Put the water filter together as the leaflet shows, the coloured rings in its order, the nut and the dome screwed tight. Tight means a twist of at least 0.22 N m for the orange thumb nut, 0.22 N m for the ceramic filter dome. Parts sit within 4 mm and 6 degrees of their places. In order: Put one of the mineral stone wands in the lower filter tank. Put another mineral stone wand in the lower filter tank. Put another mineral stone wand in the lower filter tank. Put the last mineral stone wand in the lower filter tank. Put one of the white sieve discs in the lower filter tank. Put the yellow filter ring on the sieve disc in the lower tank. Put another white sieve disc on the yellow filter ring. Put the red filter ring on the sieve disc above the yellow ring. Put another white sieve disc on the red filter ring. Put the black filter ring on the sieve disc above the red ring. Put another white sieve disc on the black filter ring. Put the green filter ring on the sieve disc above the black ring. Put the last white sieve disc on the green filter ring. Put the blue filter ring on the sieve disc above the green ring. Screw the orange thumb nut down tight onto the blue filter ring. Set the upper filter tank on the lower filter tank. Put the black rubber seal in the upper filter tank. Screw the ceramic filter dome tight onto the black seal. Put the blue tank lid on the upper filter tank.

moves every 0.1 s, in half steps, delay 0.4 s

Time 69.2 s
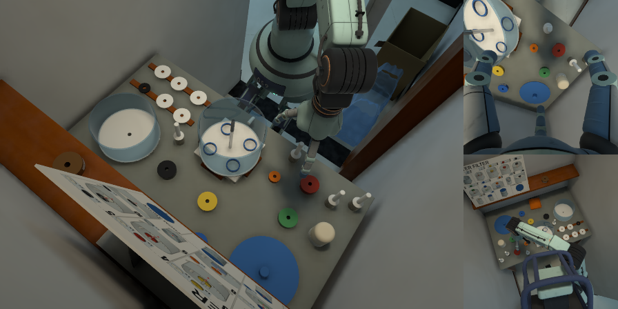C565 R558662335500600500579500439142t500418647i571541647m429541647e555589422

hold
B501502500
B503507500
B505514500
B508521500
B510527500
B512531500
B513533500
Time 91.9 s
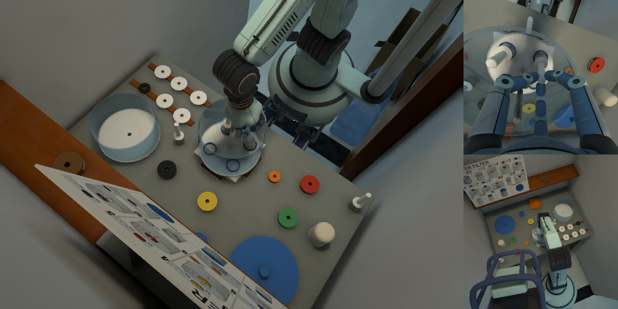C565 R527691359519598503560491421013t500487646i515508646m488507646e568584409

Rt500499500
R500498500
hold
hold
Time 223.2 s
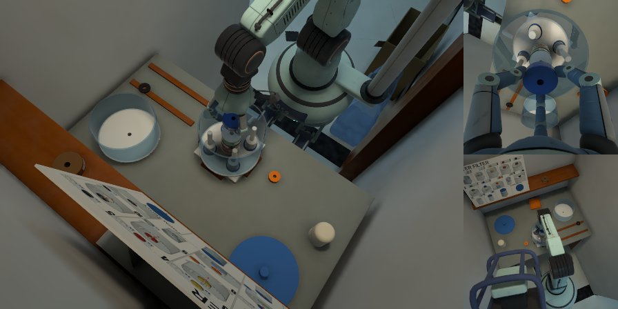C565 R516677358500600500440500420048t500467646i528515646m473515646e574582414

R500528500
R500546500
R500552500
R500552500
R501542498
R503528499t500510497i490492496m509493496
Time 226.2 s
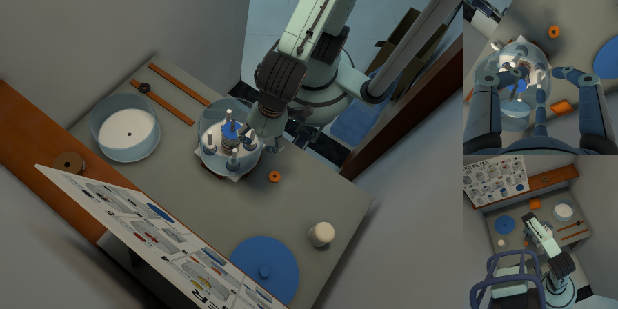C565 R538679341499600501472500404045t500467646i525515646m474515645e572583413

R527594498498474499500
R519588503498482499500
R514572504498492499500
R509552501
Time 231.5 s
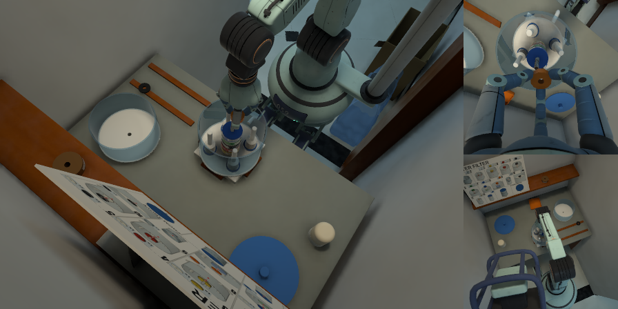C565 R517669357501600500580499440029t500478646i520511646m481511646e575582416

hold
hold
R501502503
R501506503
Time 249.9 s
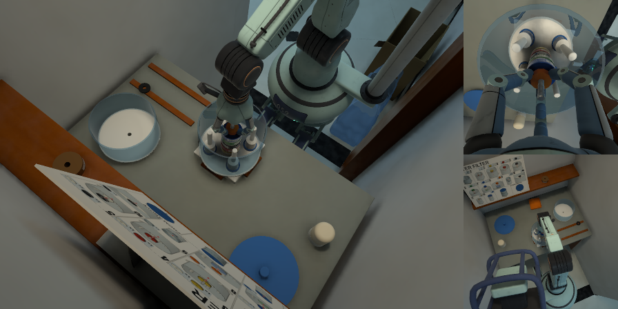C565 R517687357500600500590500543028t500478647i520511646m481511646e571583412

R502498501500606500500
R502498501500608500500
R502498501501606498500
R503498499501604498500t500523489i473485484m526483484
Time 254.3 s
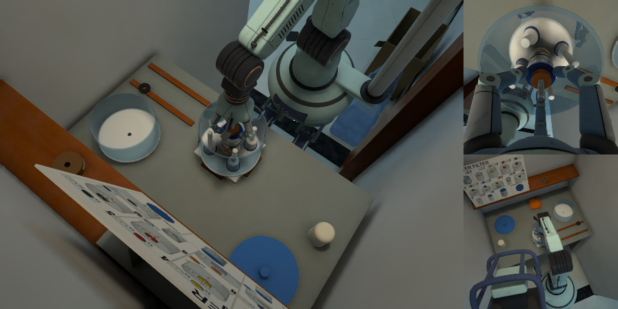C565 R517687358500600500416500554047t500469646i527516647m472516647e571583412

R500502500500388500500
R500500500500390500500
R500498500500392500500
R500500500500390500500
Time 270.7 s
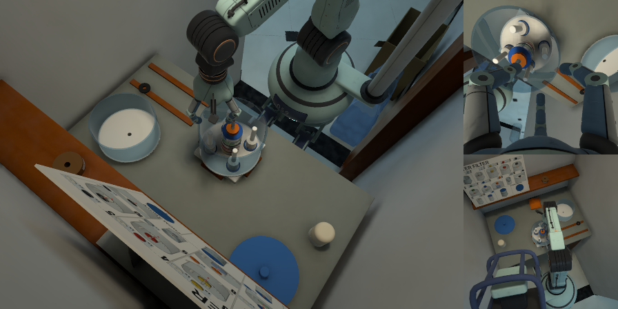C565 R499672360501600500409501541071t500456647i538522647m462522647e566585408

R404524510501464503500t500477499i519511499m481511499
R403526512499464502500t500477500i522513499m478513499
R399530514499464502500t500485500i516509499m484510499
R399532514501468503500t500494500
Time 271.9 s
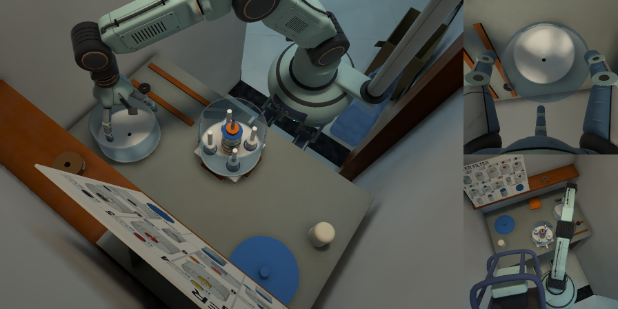C565 R440692368501600500402501478142t500418647i571541647m429541647e520613396

hold
hold
Rt500495498i504502498m496502498
Rt500486492i513507493m487507493
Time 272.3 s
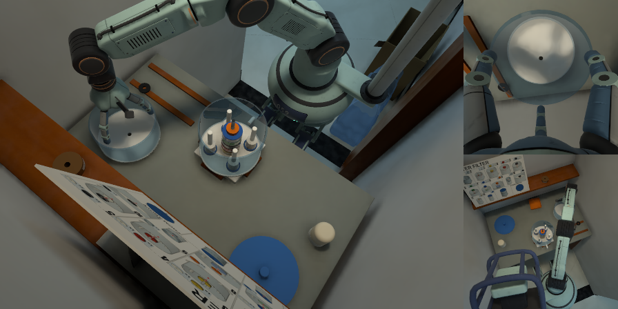C565 R439694368500600500402500478142t500418647i571541647m429541647e519614396

Rt500478485i520512486m480511486
Rt500478483i521512484m479512484
hold
hold
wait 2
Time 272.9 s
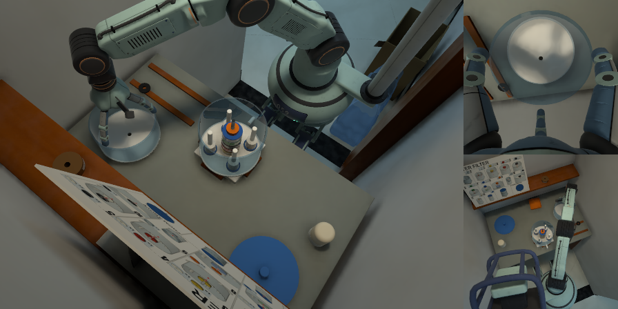C565 R439694368500600500402500478142t500401636i585549638m415549638e519614396

R500522500
R500542500
R500548500
R500538500
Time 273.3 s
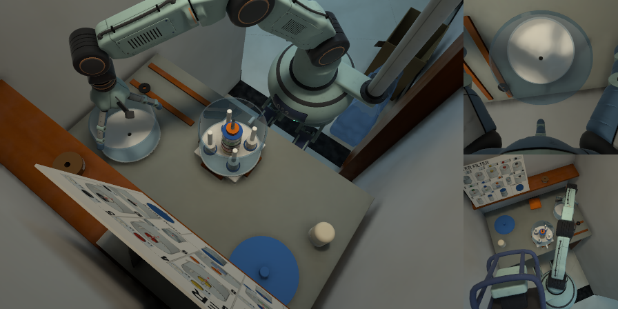C565 R439694368500600500402500478142t500391627i595555629m405555629e519614396

R500524500
hold
hold
Rt500506505i494497504m506496504
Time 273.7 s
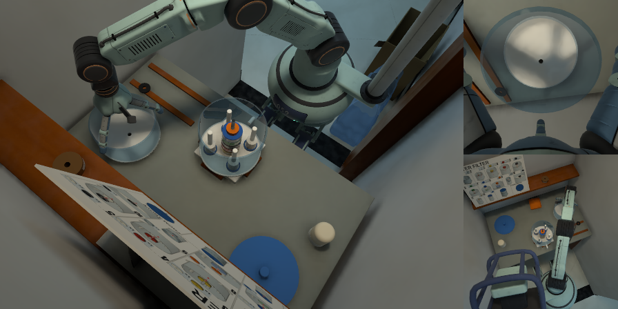C565 R438702368500600500402500478142t500391627i595555629m405555629e517616396

Rt500512510i489494508m511493508
Ri489494508m510494507
Ri501501499m498501498
Rt500506503i495497504m505497504
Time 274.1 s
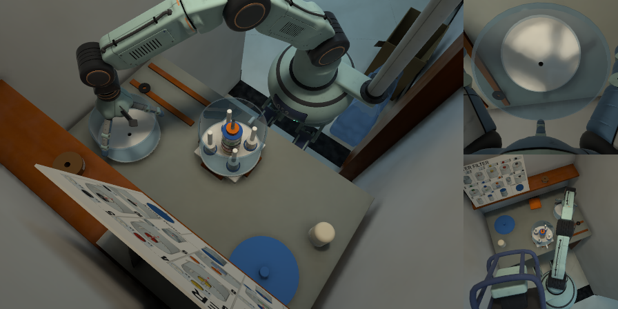C565 R439704368500600500402500478142t500392628i594554630m406554630e517616395

Rt500516508i480488512m520489512
Rt500526511i465479517m536480517
Rt500529511i462478516m539478516
hold
hold
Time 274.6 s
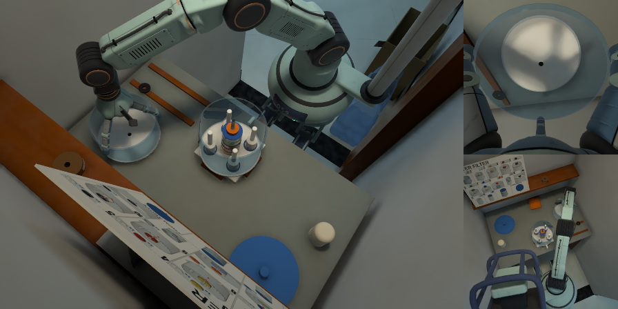C565 R439704368500600500402500478142t500399635i590552633m410552633e517616395

R502482501t500527511
R507460500
R521434497500504500500
R536416495500508500500
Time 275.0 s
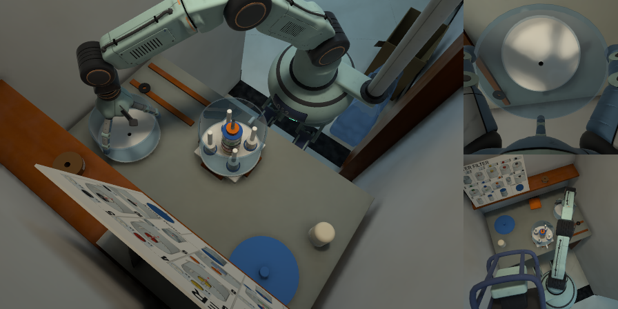C565 R439703368499600500402499478142t500401635i588551634m412551634e518616395

R551410494500510500500
R558414494499510497500
R562418492499510497500i462480515m538477515
R565420491500512500500
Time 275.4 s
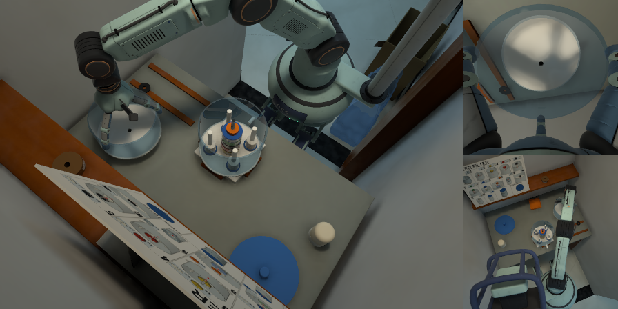C565 R443691368499600500402499481142t500402635i588551634m412551634e523610397

R567422490500512500500
R571424488501512498500
R578432488501512498500
R585440489501514498500
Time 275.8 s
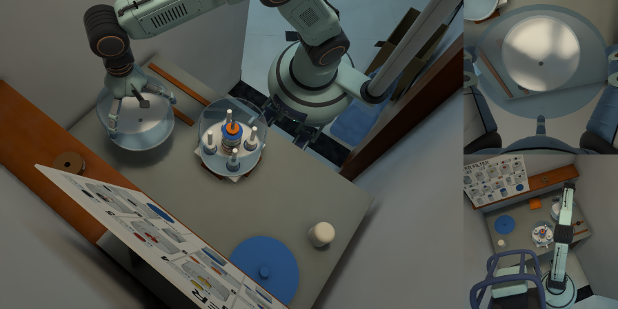C565 R456674366499600500401499489142t500402635i587551635m412551634e536599399

R592450489499514497500t500526510m539478516
R597458488498512499500
R599468489500510500500
R600474487501510498500
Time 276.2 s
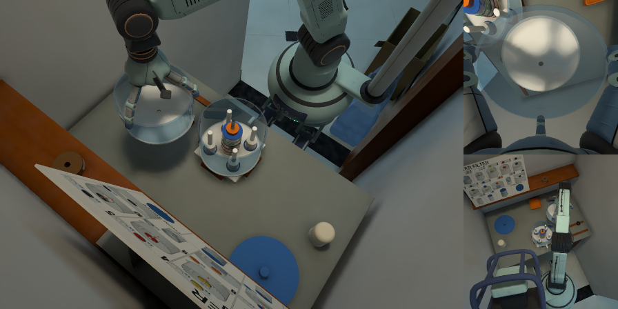C565 R472659364499600500400499499142t500402635i587551635m412551634e550591402

R600480487499510497500
R600484487499508497500
R590494488t500525510i462480515m540477516
R576504488501502498500
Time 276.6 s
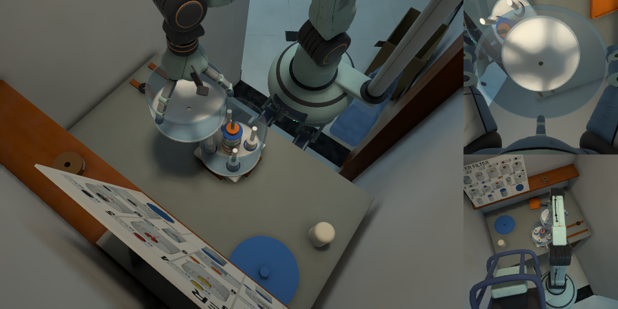C565 R494652361499600500400499508142t500402635i587551635m412551634e566584409

R552514492
R531518496
R513512499498500499500
R503504499
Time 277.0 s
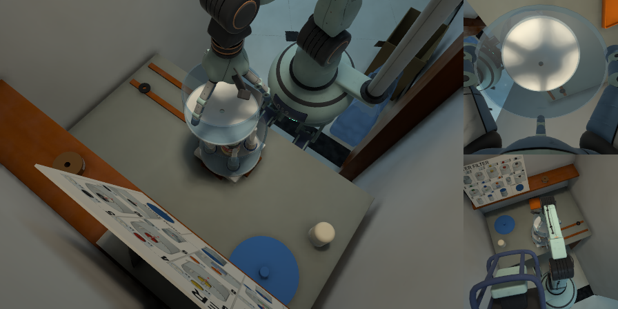C565 R513651358499600500401499512142t500402635i587551635m412551634e577582417

hold
hold
hold
R500500500
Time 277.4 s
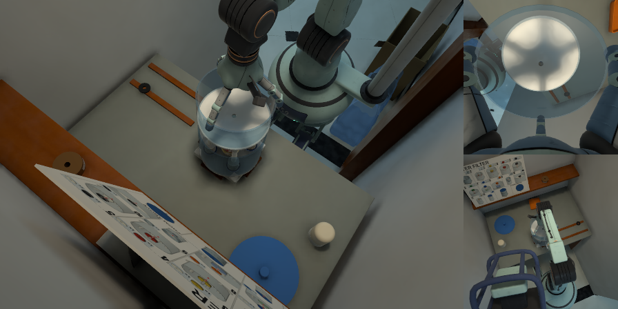C565 R517654358500600500401500512142t500402635i587551635m412551634e578582419

R498504499t500524510i461481515m541477516
R499506497
R501508498
R500508500
R500508500
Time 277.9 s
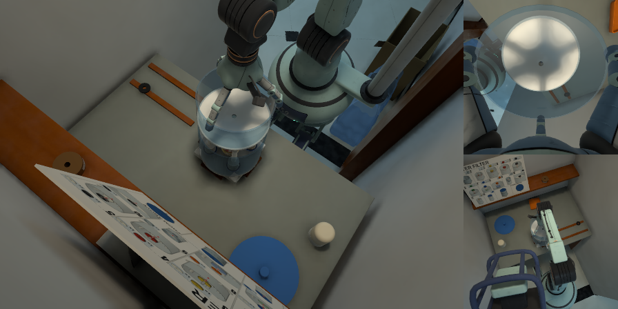C565 R517655358500600500401500512142t500402635i587551635m412551634e578582419

R500510500
R500510500
R499508502
R499508502
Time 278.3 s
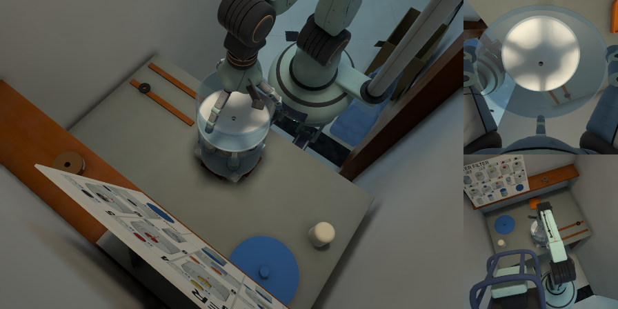C565 R517657358500600500401500512142t500402635i587551635m412551634e578582419

R502508501i461482515m542477516
R502508501
R500508500
R500510500
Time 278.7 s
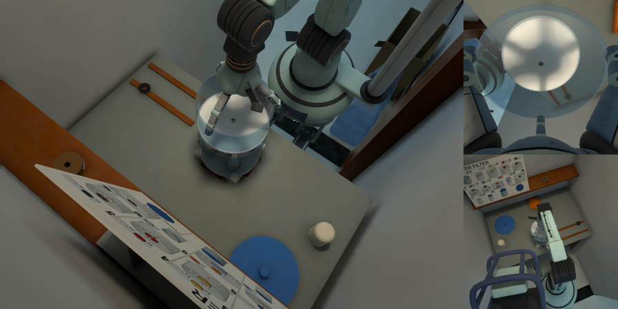C565 R517660358500600500401500512142t500402635i587551635m412551634e578582418

R500510500
R500508500
R500508500
R500510500
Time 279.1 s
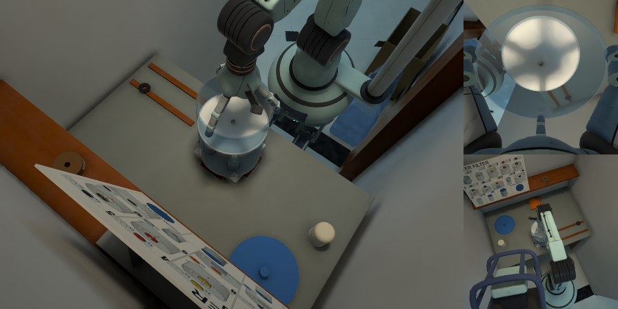C565 R517662358500600500401500512142t500402635i587551635m412551634e577582418

R500508500t499523510m543477516
R502506501
R502504501
R500504500
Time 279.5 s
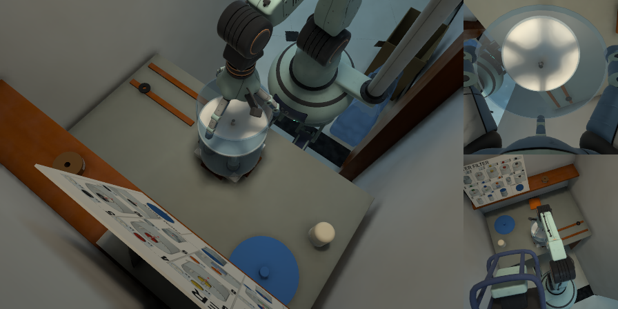C565 R517665358500600500401500512142t500402635i587551635m412551634e577582418

hold
R500500500t499521509i464484513m540478514
Rt499519509i467485513m538480514
R500500500t499520509
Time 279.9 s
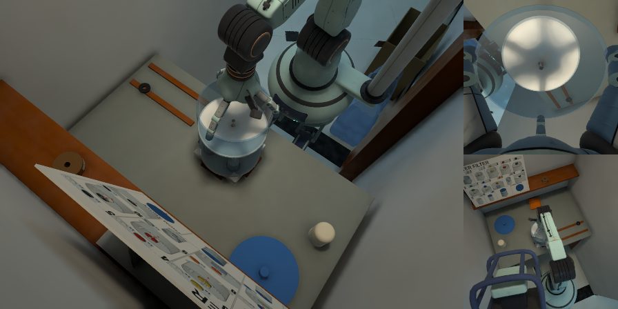C565 R517666358499600500401499512142t500403636i585550636m414550636e577582418

Rt499518507m536480513
Rt499518508
hold
R500498500500500500500t499517508i470488512m535480514
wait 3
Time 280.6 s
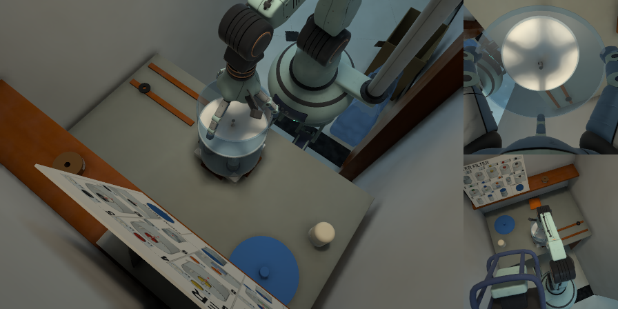C565 R517665358499600500401499512142t500403636i584549636m415550636e577582418

hold
R500504500t499510505i483493508m520488510
Rt500502501i497499502m504498502
Rt500499499i501501499m499501499
Rt500497497i502501498m498501498
Rt500493494i506504496m494503496
Rt500490491i510506492m491505493
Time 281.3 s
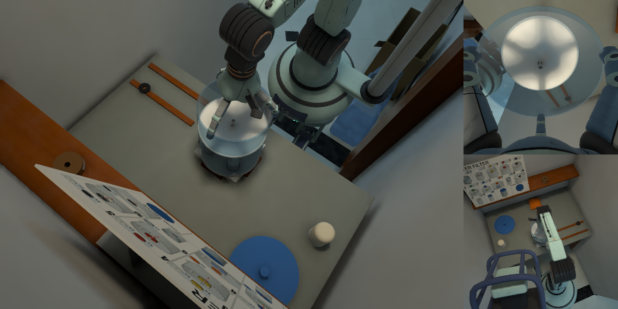C565 R517665358498600500401498512142t500403636i584549637m414550636e577582418

Rt500490492i510506492m490505492
Rt500495497i505502497m496502497
Rt500498498i501500499
Rt500500499m501499501
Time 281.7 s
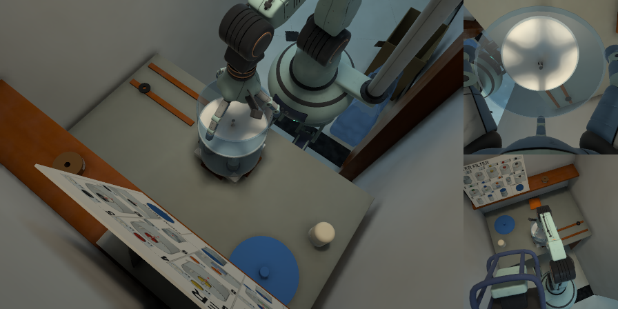C565 R517665358499600500401499512142t500397632i590552633m409553632e577582418

hold
hold
hold
R500480500501500498500
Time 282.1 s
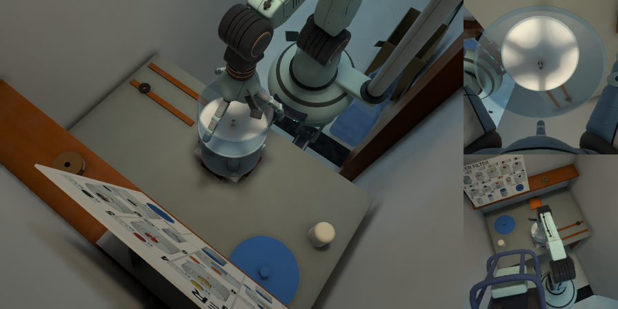C565 R517665358499600500401499512142t500392628i596555629m404556628e577582418

R499462502t500500501i499500500m502499501
R492454509i499500500
R481456519t500506506i495497504m505497504
R461468537t500505504i495497503m505497503
R441482553t500512509i490494507m510494507
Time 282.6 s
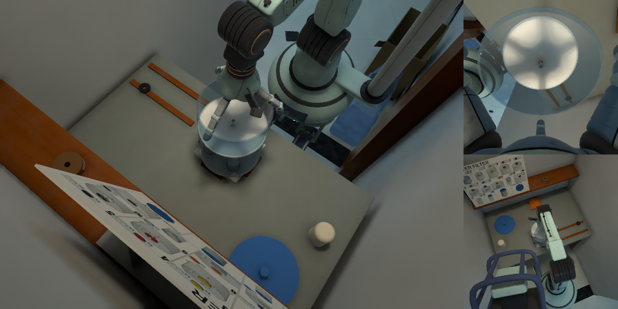C565 R517661358500600500401500512142t500392628i594554630m405555629e577582418

R429494564t500514510i490494508m511494508
R426502569500500500500t500512509i490494508m510494508
R423510570t500510507i490494508m510494508
R421518569t500510506i489494507m510494507
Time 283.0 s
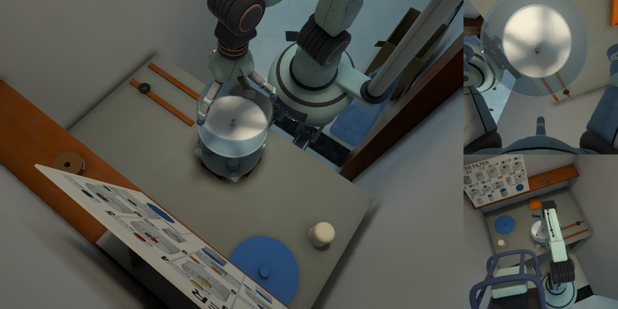C565 R509654365500600500401500512142t500398633i587550635m412551634e578582417

R424532561t500509504i489494505m510494505
R427548556t500508503i489494503m510494503
R428560551t500506501i490494501m509495501
R431566546t500505500i490494500m511493500
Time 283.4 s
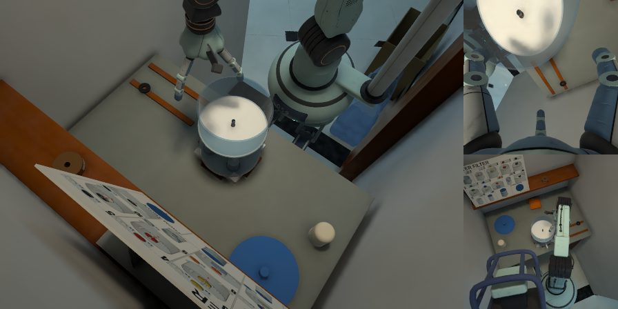C565 R493656380501600499401501512142t500413644i575543644m424544644e572583413

R437570541t500505500i491494500m511494500
R438576542t500509500i491494500m511494500
R438578542t500510500i490494500m511494500
R440578540t500509500i490495500m511494500
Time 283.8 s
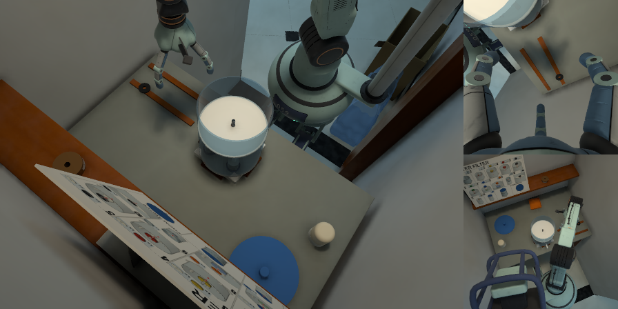C565 R477668391501600499401501512131t500423647i562536647m437536647e560586410

R440576540t500508500i490495500m511494500
R440578540t500508500i490494500m511494500
R442582539t500509500i490494500m511494500
R444582536t500509500i490494500m510494500
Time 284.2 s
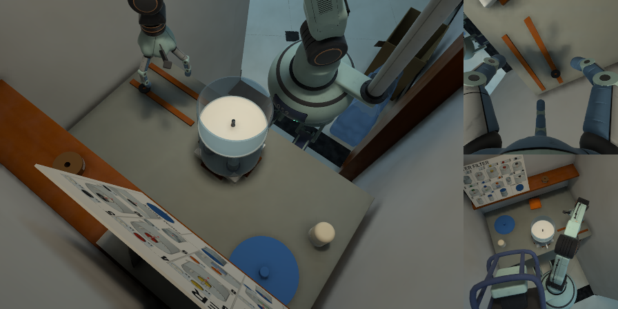C565 R464684400501600500401501512105t500434647i550529647m450529646e545591410

R452578531t500510500i490494500m509495500
R464572524t500510500i495497500m504497500
R477556514t500510500i496498500m503498500
R486540508t500512500i498499500
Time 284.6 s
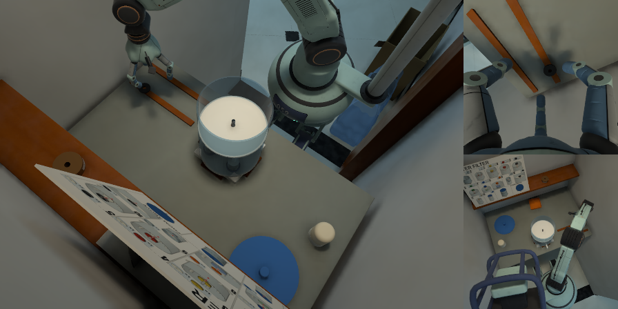C565 R452701409501600500401501512079t500444647i539522647m463522647e529600411

R493520503t500503499i495497499m504497499
R497508501t500511497i483490495m516491495
Rt500504499i496498499m503498499
Rt500513497i489494496m511494496
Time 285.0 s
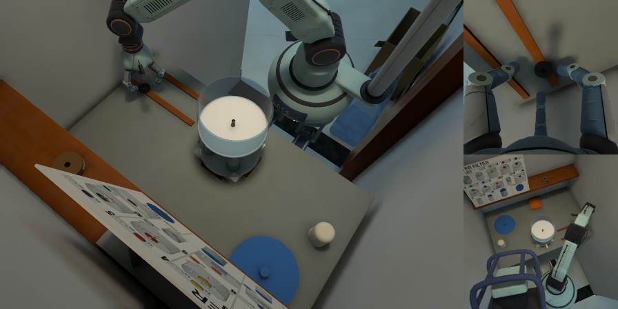C565 R446713413501600500401501512063t500457647i533519647m468519647e521607412

Rt500499501i509505502m492505502
Rm492504502
Rt500495502m491505503
hold
